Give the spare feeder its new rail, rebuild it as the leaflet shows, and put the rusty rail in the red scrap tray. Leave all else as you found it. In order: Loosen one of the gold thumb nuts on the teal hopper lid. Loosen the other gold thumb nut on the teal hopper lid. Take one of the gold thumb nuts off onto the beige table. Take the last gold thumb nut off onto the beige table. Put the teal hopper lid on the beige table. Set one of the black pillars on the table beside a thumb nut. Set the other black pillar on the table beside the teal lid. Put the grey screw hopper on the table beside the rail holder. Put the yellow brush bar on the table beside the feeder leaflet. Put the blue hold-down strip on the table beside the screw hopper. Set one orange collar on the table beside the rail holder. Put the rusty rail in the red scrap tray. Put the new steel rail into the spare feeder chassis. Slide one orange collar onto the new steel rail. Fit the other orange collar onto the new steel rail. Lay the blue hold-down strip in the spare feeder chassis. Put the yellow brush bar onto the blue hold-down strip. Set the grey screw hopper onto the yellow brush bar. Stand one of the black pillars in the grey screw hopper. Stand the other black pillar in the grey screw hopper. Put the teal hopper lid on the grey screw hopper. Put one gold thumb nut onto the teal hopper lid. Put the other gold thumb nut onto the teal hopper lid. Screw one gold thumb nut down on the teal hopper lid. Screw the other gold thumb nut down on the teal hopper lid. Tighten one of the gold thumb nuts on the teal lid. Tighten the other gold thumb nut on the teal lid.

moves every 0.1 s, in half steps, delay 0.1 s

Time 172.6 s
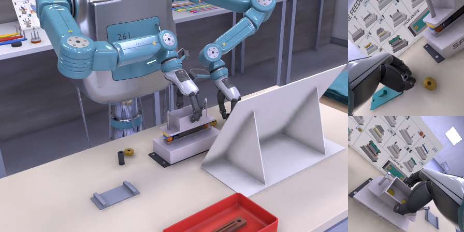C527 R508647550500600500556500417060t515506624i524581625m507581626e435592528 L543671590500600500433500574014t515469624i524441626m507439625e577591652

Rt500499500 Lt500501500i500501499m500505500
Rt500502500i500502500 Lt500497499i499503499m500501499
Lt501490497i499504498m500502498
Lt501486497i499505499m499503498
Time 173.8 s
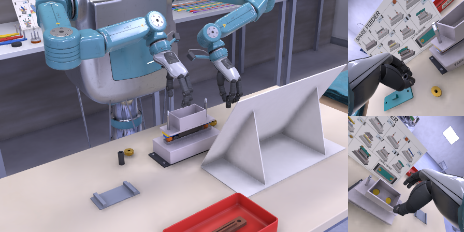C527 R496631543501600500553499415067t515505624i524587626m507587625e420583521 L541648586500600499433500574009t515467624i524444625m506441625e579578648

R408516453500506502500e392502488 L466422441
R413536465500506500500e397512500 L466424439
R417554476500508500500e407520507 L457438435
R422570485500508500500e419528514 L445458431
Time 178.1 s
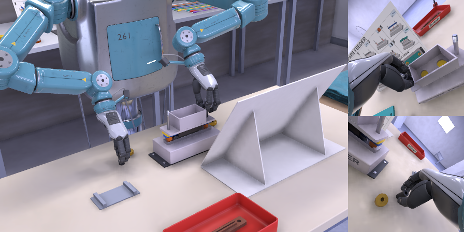C527 R457671532500600500544500410018t515530624i524562626m507564625e382598527 L521648561500600500433500574013t515469624i525442625m506440625e565580617

Rt500504500i500494500m500494500 Lt500508500i500489500m500492500
Rt500499500i500498500m500495500 Lt500506500
Rt500499500i500499499m500494500 Li499492500
Rt500507498i499495498m500498498
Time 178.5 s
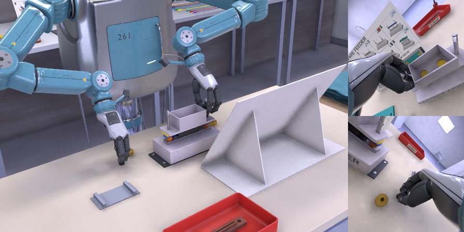C527 R457671532500600500544500410013t515530625i524558626m507558626e382598527 L521648561500600500433500574028t515475624i525432625m506432625e565580617

Rt501514496i499493498m499497498
Rt501515496
R500490500m499496498 L500482500
R500470500t501511497i498493498e499482494 L500452500
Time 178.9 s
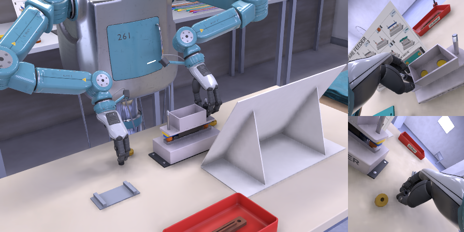C527 R457671532500600500544500410010t515533624i524557626m506558625e382598527 L521647561500600500433500574030t515476624i524431625m506431625e565580617

R502446500e496470491 L505430505
R502424501i498493497e495464489 L516426514
R515414502e509466485 L535444530
R536410503t502512497e532468481 L558476551502504500500
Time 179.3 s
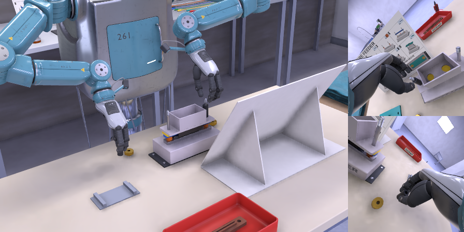C527 R458658532500600500544500410009t515533624i524557626m506558625e382591525 L524633563500600500433500574030t515476624i524430625m506431625e569572622

R555412507t502513496i498492497m500494497e556472477 L574506564500506500500
R564418508t502514495e573472477 L576528569500506500500
R568424509 L571540569500506500500
R570426509 L570544565500506500500
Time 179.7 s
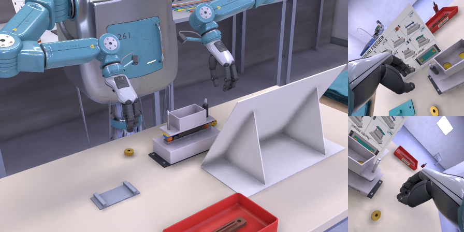C527 R469640534500600500544500410009t515533624i524557625m506558625e396585520 L539636576500600500436500577030t515476624i524430625m506431625e579573645

R576436516 L570546563502506500500
R585456526 L568546565502506500500
R580482529e597492506 L570546565500504500500e495506611
R563508527e573500510 L570546565500504500500e490502606
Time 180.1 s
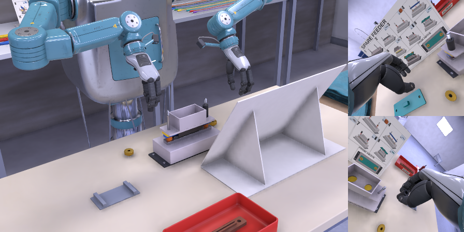C527 R486628538500600500544500410009t515533624i524557625m506558625e416582520 L554645590500600500440500580030t515476624i524430625m506431625e580576670

R537516517t502515496i498491497 L568546563500506500500e482502598
R515510509 L565546562500506500500
L557548552500504500500
R500500500i498490496 L538552536500502500500
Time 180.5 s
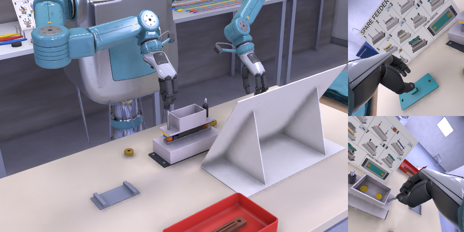C527 R493630541500600500544500410009t515533624i524557626m506558625e422583521 L568655603500600500443500582030t515476624i524430625m506431625e576577688

L519544518
L508522506
hold
hold
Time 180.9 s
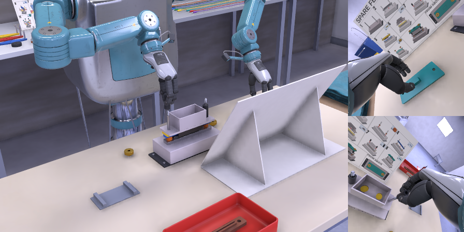C527 R493630541500600500544500410009t515533624i524556625m506558625e422583521 L572663607500600500444500583030t515476624i524430625m506431625e575578689

hold
hold
R502504500 L500518498500502500500
R502508501 L501534498
R502510501 L502540500500502500500
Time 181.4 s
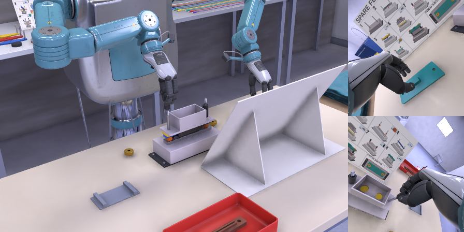C527 R493631541500600500544500410009t515533624i524556625m506558625e422583521 L572665607500600500444500583030t515476624i524430625m506431625e576579687

R500512502 L500536500
R500512500 L500528500
R500512500 L500518500
hold
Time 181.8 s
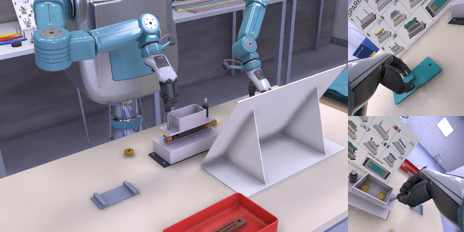C527 R494633541500600500544500410009t515533624i524556625m506558625e422585521 L572672607500600500445500583030t515476624i524430625m506431625e577581684

hold
hold
R500526500 L500500500
R500550500
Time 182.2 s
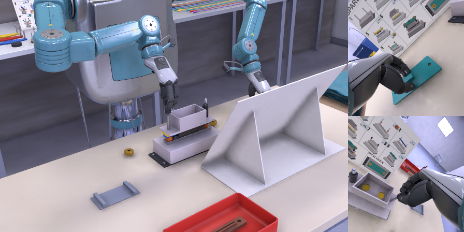C527 R494634541500600500544500410009t515533624i524556625m506558625e422586522 L572672607500600500445500583030t515476624i524430625m506431625e577581684

R500560500
R500554500
R500538500
R500520500
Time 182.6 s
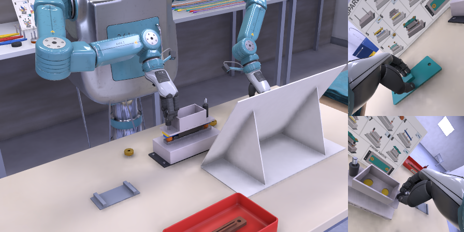C527 R493646541500600500544500410009t514533624i524556625m506558625e422592523 L572672607500600500445500583030t515476624i524430625m506431625e577581684

R500508500
hold
hold
Rt502512496i498493497m500496498 Lt501497500i500503500m500502500
Rt501504499i499498499m500499499 Lt501495500i500505500m500505500
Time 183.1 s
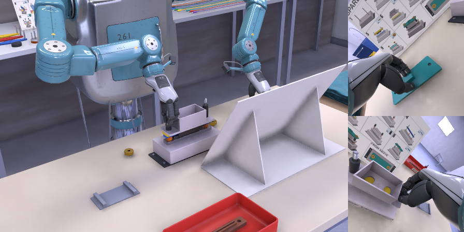C527 R493648541500600500544500410009t514533624i524556625m506558625e421593523 L572672607500600500445500583029t515475624i524431625m506432625e577581684

Rt500499500i500501500m500501500 Li500505500
Rt500499500i500501500m500501500 Lt500496500i500505500m500505500
Rt500498500i500501500m500502500 Lt500497500i500505500m500505500
Rt500498500i500502500m500502500 Lt500497500i500505500m500505500
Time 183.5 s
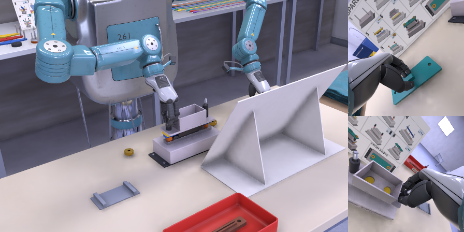C527 R493648541500600500544500410013t514531625i524558625m506560625e421593523 L572672607500600500445500583018t515470624i524437626m506438625e577581684

Rt500495500i500507500m500506500 Lt500497500i500505500m501505500
Rt501490500i500514500m500511500 Lt500497500i500505500m501505500
Rt501487500i500517500m500514500 Lt500496500i500506500m500505500
Rt501491500i500512500 Lt500499500i500501500m500501500
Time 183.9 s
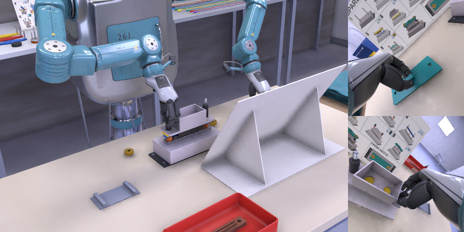C527 R493648541500600500544500410033t515522625i524570625m506570625e421593523 L572672607500600500445500583011t515469625i524442626m507442626e577581684

Lt500493498i499503498m499503498
Lt501487496i499505498m499505497
Lt501484494i498507497m499507496
Lt501485495
R500494500e501490498 L500496500t501485495i498508497m500508496
